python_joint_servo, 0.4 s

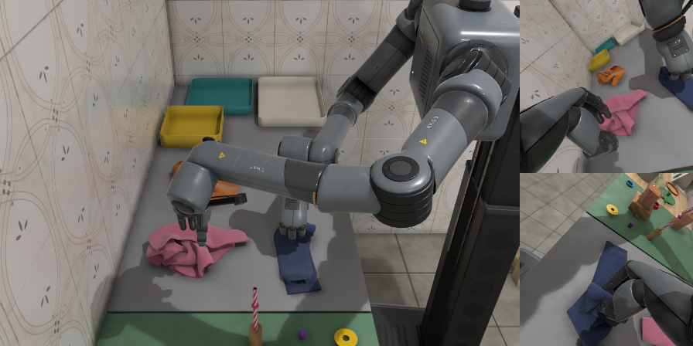R joints 34 6 -67 90 36 -82 -11, 384 124 872, -2 -40 -92, 4 92 -40, 2, tips 18 36 123, 24 55 125, 6 55 125, -13 48 121. L joints 42 68 -46 87 108 -61 -56, 592 301 1003, 0 -1 -100, -34 94 -1, 36, tips 17 -21 123, 26 -73 125, 6 -73 125, -15 -73 121. Torso joints 782. Base. Camera 380 1099 1734, 8 -81 -58, -99 -10 0
right.servo_j([0.586, 0.110, -1.161, 1.579, 0.621, -1.426, -0.195])
right.gripper.move(0.002)
right.move_thumb(0.018, 0.036, 0.123)
right.move_index(0.024, 0.055, 0.125)
right.move_middle(0.006, 0.055, 0.125)
right.move_ring(-0.013, 0.048, 0.121)
left.servo_j([0.731, 1.195, -0.797, 1.518, 1.890, -1.061, -0.980])
left.gripper.move(0.036)
left.move_thumb(0.017, -0.021, 0.123)
left.move_index(0.026, -0.073, 0.125)
left.move_middle(0.006, -0.073, 0.125)
left.move_ring(-0.015, -0.073, 0.121)
torso.move(0.782)
base.move(0.000, 0.000, 0.000)

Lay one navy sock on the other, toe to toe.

right.servo_j([0.635, 0.030, -1.209, 1.436, 0.626, -1.425, -0.214])
right.gripper.move(0.000)
right.move_thumb(0.020, 0.065, 0.110)
right.move_index(0.023, 0.037, 0.117)
right.move_middle(0.006, 0.046, 0.121)
right.move_ring(-0.013, 0.049, 0.121)
left.servo_j([0.731, 1.196, -0.797, 1.520, 1.890, -1.061, -0.978])
left.move_index(0.026, -0.072, 0.125)
